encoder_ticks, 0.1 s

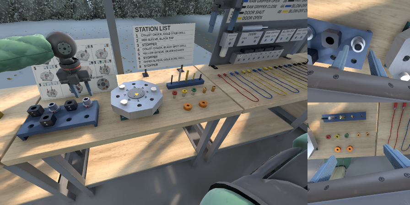R joints -3 116 18 104 -62 96 -159, 602 -583 340, 0 0 -100, 0 -100 0, 110. L joints 100 37 -92 113 98 -90 66, 685 61 113, 0 0 -100, -18 -98 0, 46. Torso joints 491. Base. Camera 137 -38 458, 69 -31 -65, -41 -91 0
2014,3363,2249,3236,1346,3140,236,110,3187,2468,997,3332,3167,1023,2793,46,491,0,0,2048

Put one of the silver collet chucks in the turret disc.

2014,3363,2249,3236,1346,3140,236,110,3185,2471,997,3331,3166,1025,2793,46,491,0,0,2048
